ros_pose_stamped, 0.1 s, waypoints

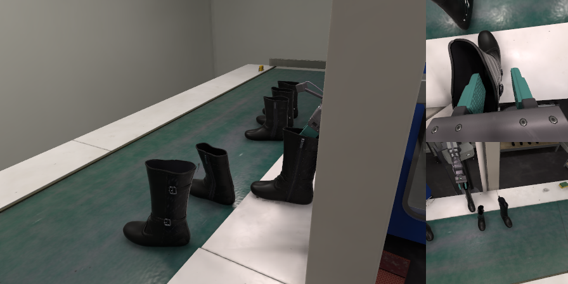R 597 -175 223, 50 -23 -83, -37 -93 4, 42. Base. Camera 749 682 596, 14 -90 -42, -99 -12 -6
pose: {position: {x: 0.5972, y: -0.1745, z: 0.2231}, orientation: {x: 0.942, y: -0.174, z: 0.279, w: 0.070}}
gripper: {position: 0.0424}
base: {forward: 0.0000, left: 0.0000, turn_left: 0.000}

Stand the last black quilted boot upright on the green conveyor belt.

pose: {position: {x: 0.5974, y: -0.1746, z: 0.2230}, orientation: {x: 0.943, y: -0.172, z: 0.278, w: 0.067}}
gripper: {position: 0.0024}
base: {forward: -0.0002, left: -0.0002, turn_left: 0.001}
